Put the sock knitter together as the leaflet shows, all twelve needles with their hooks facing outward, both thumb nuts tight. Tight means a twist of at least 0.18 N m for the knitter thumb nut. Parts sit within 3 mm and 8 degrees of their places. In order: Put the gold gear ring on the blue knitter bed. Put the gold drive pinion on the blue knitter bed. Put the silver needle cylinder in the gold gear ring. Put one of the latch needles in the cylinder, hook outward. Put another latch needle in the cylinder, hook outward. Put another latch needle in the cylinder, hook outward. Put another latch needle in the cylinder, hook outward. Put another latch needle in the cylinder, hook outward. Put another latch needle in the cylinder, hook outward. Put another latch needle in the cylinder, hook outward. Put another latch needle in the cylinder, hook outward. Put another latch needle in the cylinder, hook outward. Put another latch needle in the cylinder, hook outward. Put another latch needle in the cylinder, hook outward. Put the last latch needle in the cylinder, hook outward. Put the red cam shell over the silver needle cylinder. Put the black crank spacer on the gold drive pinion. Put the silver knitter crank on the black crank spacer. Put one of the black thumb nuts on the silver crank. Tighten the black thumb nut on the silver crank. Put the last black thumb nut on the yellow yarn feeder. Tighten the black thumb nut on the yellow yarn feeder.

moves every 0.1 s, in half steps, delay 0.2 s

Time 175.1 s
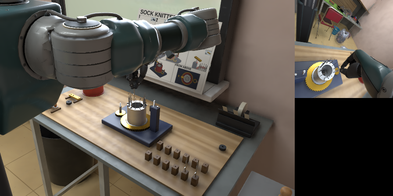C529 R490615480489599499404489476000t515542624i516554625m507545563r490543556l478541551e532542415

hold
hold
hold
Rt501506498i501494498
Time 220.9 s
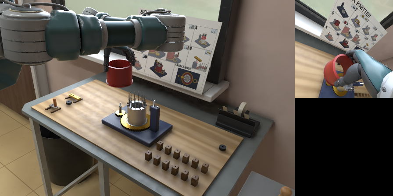C529 R474599493505600504580494560096t516498626i522611621m504611623r487606622l473599605e513546421

R551494430498506499500
R537500445
R526502459
R511502479
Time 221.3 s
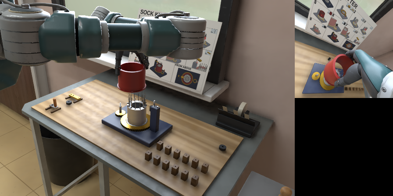C529 R486596477505600504582494557096t515498626i522611621m504611623r487606621l473599605e521543402

R503498492
hold
hold
hold
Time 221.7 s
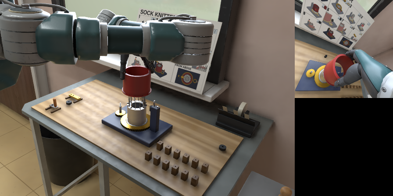C529 R490597471505600503582494556096t515498626i522611621m504611623r487606621l473599605e522544394

Rt499531501i497481505m501490501r502495501l499504498
R496496500
hold
hold
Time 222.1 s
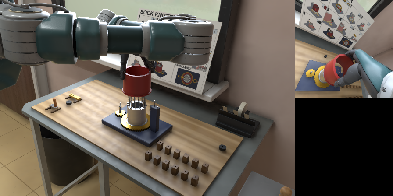C529 R490597471505600503582494556096t515498626i522611621m504611623r487606621l472600605e522544394

hold
R500506504500502500500
R503518507499502502500
R501530506
R499538502
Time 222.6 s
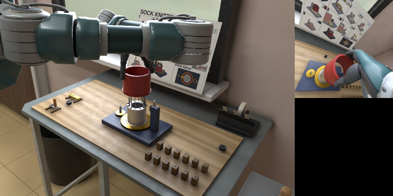C529 R490598472505600503583494556096t515498626i522611621m504611623r487606621l472602604e522544395

R496546500
R496548500
R496550500
R497550498
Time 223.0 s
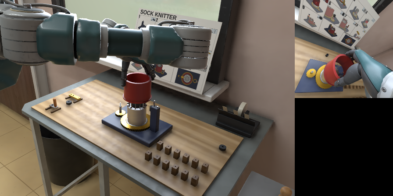C529 R491606473504600502583495556096t515498626i522611621m504611623r487606621l472602604e522547395

R497550498
R496548500
R496548500t500532501i497482505m501491501r502494501
R497546498
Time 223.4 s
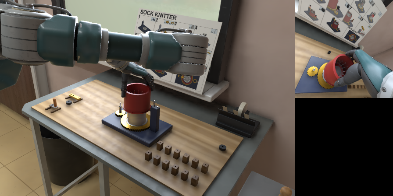C529 R491617473504600503583495555096t515498626i522611621m504611623r487606621l472602604e521552396

R498540499
R498532499
R497518498
R497504498
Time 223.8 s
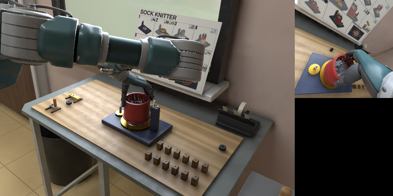C529 R491628473504600502583495556096t516498626i521611621m504611623r487606621l472602604e520557397

hold
hold
R498498499
R498502499501500498500
R499506497
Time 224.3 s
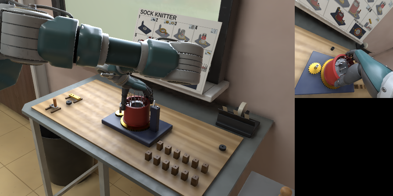C529 R491630473504600503583495555096t516498626i521611621m504611623r487606621l472602604e520558398

R498504499
R498502499
hold
hold
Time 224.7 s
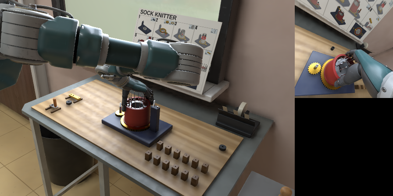C529 R491632473505600503583494555096t516498626i521611621m504611623r487606621l472602604e520559397

R497500498t500516502i498491503m501496501r501497501
Rt500499500i500499500m500499500r500499500
Ri500501499m500501499r500501500
Rt500499500i500501499m500502499r500502500l500502499
Rt499500500i500502499m500502498r500503499
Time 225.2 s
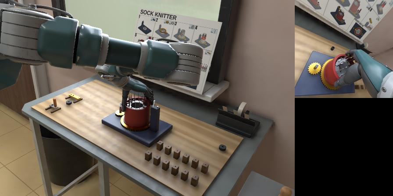C529 R491632473505600503583494555096t516495625i522612621m504612623r487607621l472602604e520559398

Rt500499500i500502499m500503498r500503499l500503498
Rt500488495i499508494m500507495r501507495l500509493
Rt500477488i499513490m500512491r501509494l500514489
R497498501t499476487i499512490r501512491
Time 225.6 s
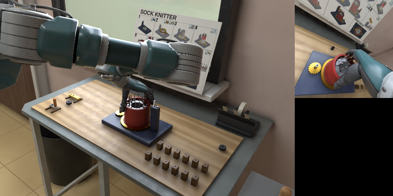C529 R491632473505600503583495555096t515494625i522615619m504614621r486610620l472604602e520559397

Rt500486492i500506496m500505496r500508494
Ri500499500m501500500r500506496l499504496
R498484499i500496503l499503497
R497460498t500500499i500496503
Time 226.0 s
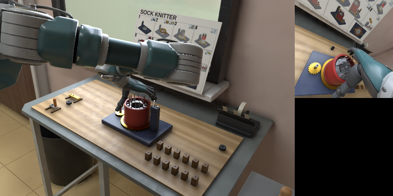C529 R491632473505600503583494555096t515470613i521627610m503625613r487622612l472617592e520559398

R497436498m500499501
R497424501
R507422516499510502500
R519426538499528502500
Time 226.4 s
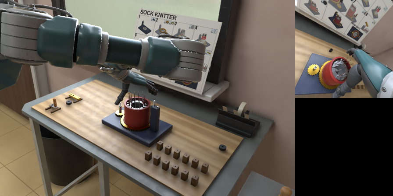C529 R491623473505600503583494555096t516470612i521623613m504624614r487624611l471619590e521556397

R533458563498548503500
R545502583498562503500
R549548587498566503500
R545580583499562502500
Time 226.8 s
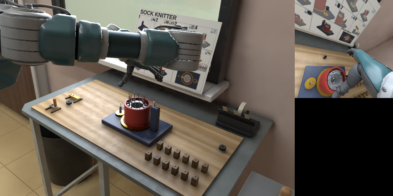C529 R496612482503600501594497534096t515470612i521623613m504623614r487624611l471619590e520552403

R540596572501556503500
R535598565502550501500
R529582551502542501500
R521564537503532499500
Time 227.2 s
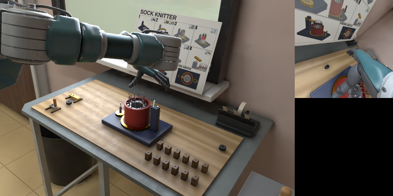C529 R506628499500600499600500492096t515470612i521623613m504623614r487624611l471619590e510560423

R513538520501520498500
R505516508
hold
hold
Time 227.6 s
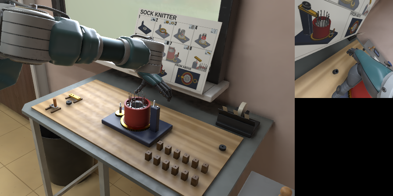C529 R510639506499600499596500472096t515470612i521623613m504623614r487624611l471619590e499567434

hold
Rt500501501i500499501
Rt500504504i501495505m500497502r500489504l500498502
Rt501509507i502489508m501491506r500454504l501479513
Rt499514508i503488508m502486509r501423478l505439510
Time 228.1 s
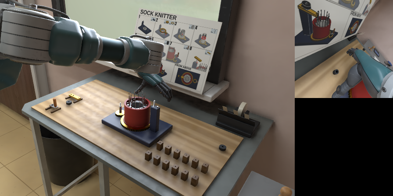C529 R510640506500600500596500472096t516471613i521623613m504623614r487624611l471619590e499567434

Rt500513507i502488507m502486509r502431455l508424481
Ri501492504l506444456
Rl503478462
Rt500502501r501499494l501498481
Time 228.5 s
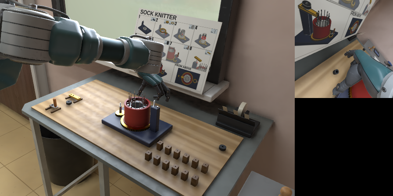C529 R510640506500600500596500472096t515483621i524611622m506611623r489549594l476560601e499567434

Ri500497501m500499500r501500494
R496508500t500506502i500490502m500494500l501501497
R494520501t500511501i500485501m500488500
R493534500t500513501i500487500m500488500r500500499l500500499
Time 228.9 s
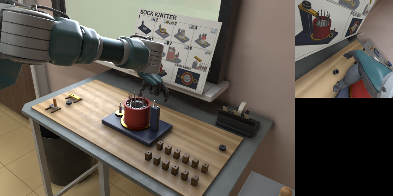C529 R510640506500600500596500472096t515488623i524606624m506606625r490540569l479539561e499567434

R494542501t499512500i500490499m500488500
R496548500t499510500i500490500m500488500
R497548498t500512500i500487500m500488500
R497534498t500512500i500487500m500488500
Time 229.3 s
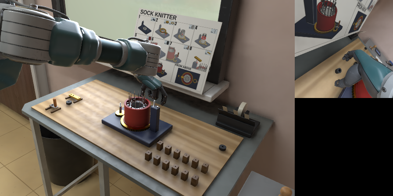C529 R510646506500600499596500472075t515501625i524589625m506593625r490540566l479539560e496570435

R497516498t500510500i500494500m500488500
Rt500510500i500495500m500495500
Rt500502500m500495500
Rt500503500m500497500
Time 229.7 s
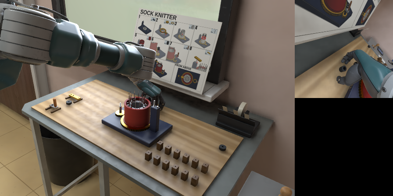C529 R509653506500600499596500472047t515515625i524575625m506578626r490540566l479539560e493574436

Rm500498500
Rt500508499i500496500m500496499r500500499l500500499
Rt500505500i500495500m500495500r500501500l501500500
Rt500505500i500495500m500495500l501500500
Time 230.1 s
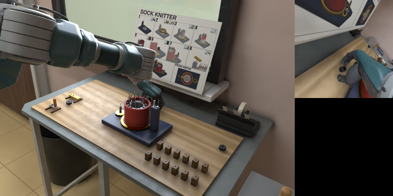C529 R509653506500600500596500472039t515519625i524573625m506573626r490540566l479539560e493574436

Rt500504500i500495500m500496500r500500501
Rt500504500i500495500m500495500
Rt500504500i500495500m500495500
Rt500504500i500495500m500495500
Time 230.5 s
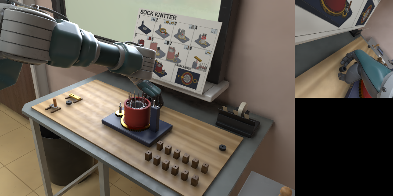C529 R509653506500600500596500472027t515525624i524567625m506568625r490540566l479539560e493574436

Rt500505500i500495500m500495500
Ri500495500m500495500
R498500499t500505500i500495500m500495500
Rt500499500i500495500m500500499
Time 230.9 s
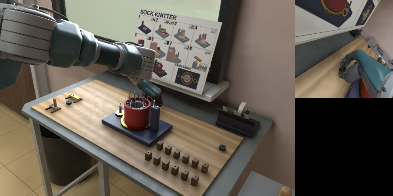C529 R510653506500600500596500472016t515530624i524561625m506562625r490540566l479539560e493574436

Ri500494500
Rt500504499i500498499m500497499
Rt501513496i499497498m500494498r500500498l500500499
Rt501518495i499497498m500492498r500500497l500500497
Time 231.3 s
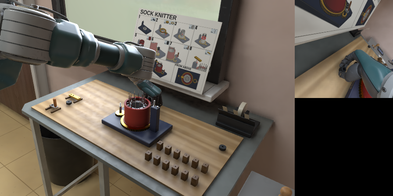C529 R510653506500600500596500472013t515530625i524556626m506561625r490540566l479539560e493574436

R497498498i499496498
Rt501514496i499495498m499492497r500500497l501500497
Rt500513496m499490496r500500497l501500497
hold
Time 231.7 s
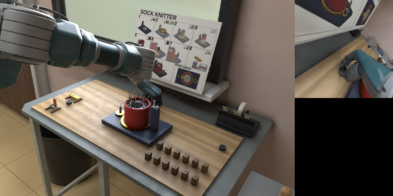C529 R510653506500600500596500472009t516534624i524555625m507561626r490540564l479539557e493574436

Rt500514496r500500497l500500498
R497488498m500489495r500500497l500500498
R497468498t500515495l500500498
R493446496502506501500r499501498l500501498
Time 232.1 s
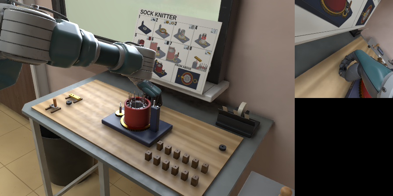C529 R510653506500600500596500472008t516534624i524554624m506560626r491540561l479539555e493574436

R485430493500518500500
R479430489500528500500t500516494i498495498m499488494r500501499
R474436486500536500500t500517494m499487494r500501499l500501499
R471446482500540500500
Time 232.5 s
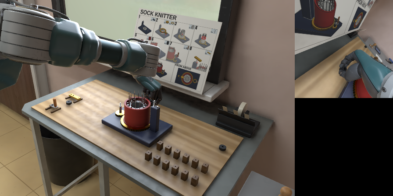C529 R509644505500600500594500467008t516534624i524554624m506560626r490540558l479540552e497570435

R468452483498540499500t499517494r500501499l500501499e490484515
R468458483497540501500r500501499l500501499e491470522
R470462484499542502500e493462522
R471466482500542500500e495462518
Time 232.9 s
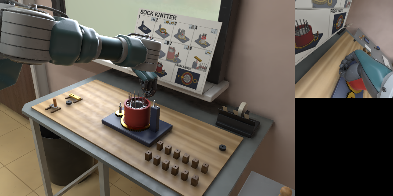C529 R503633502500600500583500444008t516534624i523554624m505560626r490541557l478541551e497566437

R471470482500540500500r499501499e494466520
R470474484500540500500e494466517
R472480485499540502500e492472516
R470484484499542502500e492474516
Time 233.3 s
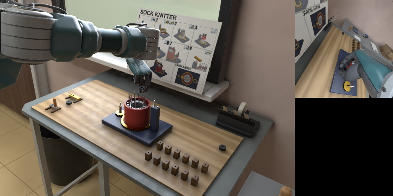C529 R498626499500600501563500422008t516534624i523554624m505560626r490542556l478542551e496558440

R471486482499542502500t498517494m500486493r500501500e494474513
R470488484500540500500e495474511
R471490482500540500500e497474508
R470492484499540502500e498474503
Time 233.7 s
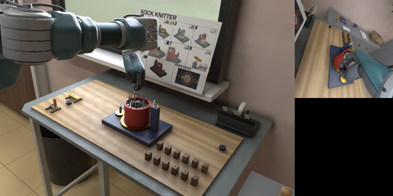C529 R492622496500600500537500407007t516534624i523554624m505560626r490543556l478542550e496552442

R471492482499540502500t498517494i500496499e500476504
R471496482500540500500e504482498
R471500482500540500500e508494491
R471508482500542500500
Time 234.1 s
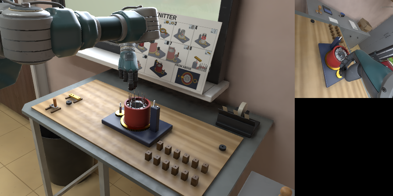C529 R487621493500600500510500400007t516534624i523554624m505560626r490543556l478542551e496547443

R471516482499542502500
R470522484499540502500
R470528484500540500500
R475536484500534500500
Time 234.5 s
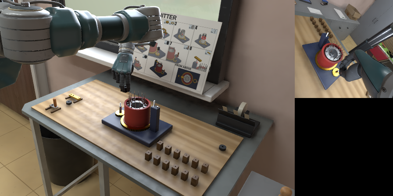C529 R481622489500600500480500402007t516534624i524553624m505560626r490543556l478542551e498547441

R481542488502524501500t497516494i499498499m500485492
R488534493502512501500
R495518497
R497504498
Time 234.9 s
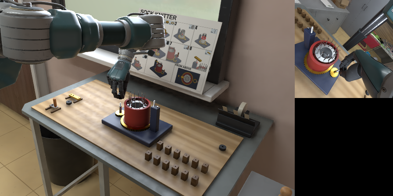C529 R477630486500600500458500409007t516534624i524553624m505560626r490543556l478542551e500552438

hold
hold
R498500499
R501504498
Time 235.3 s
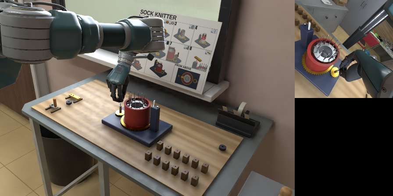C529 R476632486500600500456500410007t515534624i523553624m505560625r490543556l478542551e500553438

R501510498
R499512497
R498510499502500501500
R498510499
R498510499500500500500
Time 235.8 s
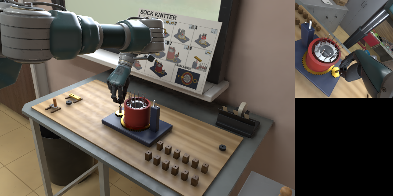C529 R477634486499600500456500410007t515534624i523553624m505560625r490543556l478542551e500554438

R497510498
R496510500
R496512500
R498512499
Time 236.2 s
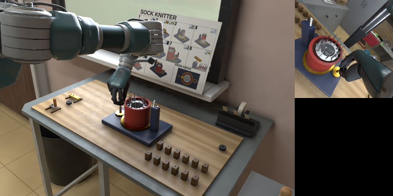C529 R477636486499600501456500410007t515534624i523553624m505560625r490543556l478542551e499556438

R498510499
R498510499
R498498499t497517494i500499500m501487493
hold
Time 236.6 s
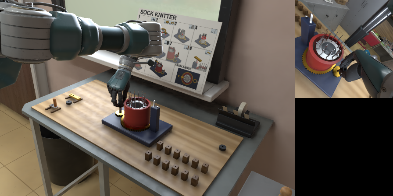C529 R477638486499600501456500410007t515533624i523552624m505559625r490543556l478542551e498557438

hold
R497500498
hold
hold
